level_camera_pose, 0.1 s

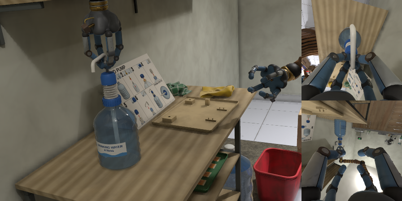R 418 451 1397, -77 -3 -63, 51 -62 -59, 60, tips 0 -40 179, 40 0 179, 0 39 179, -40 0 179. L -177 235 1128, -3 100 9, -88 2 -47, 11, tips 0 16 178, 16 0 178, 0 -15 178, -15 0 178. Camera 615, -3 32 95, 99 10 0
R605613599423497437551438441060t500500500i500500500m500500500r500500500 L456559532497600509412502453011t500500500i500500500m500500500r500500500

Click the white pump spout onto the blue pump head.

Ri500501500 L456559532497600509412502453000t502476484i465502474m499531477r532503476
